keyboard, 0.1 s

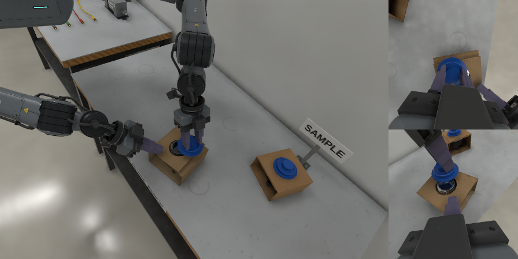R -27 616 396, 83 56 5, 6 0 -100, 0. L 78 580 411, 14 97 -22, -85 0 -52, 35. Base. Camera 710, 11 78 62, 99 -14 0

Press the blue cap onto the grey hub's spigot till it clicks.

L> a9 f1 x35
